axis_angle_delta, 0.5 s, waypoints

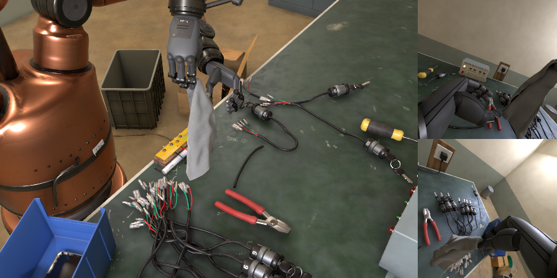R 507 94 303, -1 0 -100, 42 -91 0, 0, tips 11 34 106, 15 44 106, 3 42 106, -11 38 102. L 492 193 180, 35 -89 -31, -93 -36 0, 28, tips 12 -19 104, 18 -59 105, 4 -60 106, -11 -60 102. Camera 933 -371 755, -47 55 -69, 79 61 -5

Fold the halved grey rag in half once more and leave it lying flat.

right position: -0.1 0.1 0.0; rotation: 0.05 0.25 0.97 0.1; gripper: 0.1; thumb: 0.3 2.4 -0.9; index: 0.1 -1.4 -0.6; middle: 0.1 -0.7 -0.4; ring: 0.0 0.1 0.0
left position: 2.4 -0.7 -0.5; rotation: 0.02 0.02 -1.00 16.7; gripper: 4.2; thumb: 0.0 0.7 0.0; index: 0.0 -0.7 0.0; middle: 0.0 -0.7 0.0; ring: 0.0 -0.7 0.0
